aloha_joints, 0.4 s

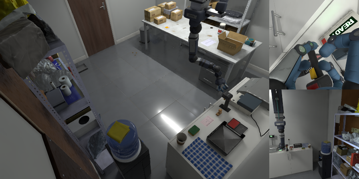R joints -22 -1 90 25 -56 1, 414 72 89, 54 -3 -84, 84 -6 54, 7, tips 0 0 146, 23 0 108, 0 23 108, -23 0 108. Torso joints 551. Base. Camera 869 -1265 1430, -60 35 -72, 59 80 -11
[-0.390, -0.016, 1.570, 0.442, -0.983, 0.016, 0.05, 0.000, 0.000, 0.146, 0.023, 0.000, 0.108, 0.000, 0.023, 0.108, -0.023, 0.000, 0.108, 0.551, 0.000, 0.000, 0.000]

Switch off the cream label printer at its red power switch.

[-0.378, 0.019, 1.513, 0.442, -0.962, 0.035, 0.05, 0.000, 0.001, 0.147, 0.023, 0.000, 0.109, 0.000, 0.023, 0.108, -0.023, 0.000, 0.108, 0.551, 0.000, 0.000, 0.000]
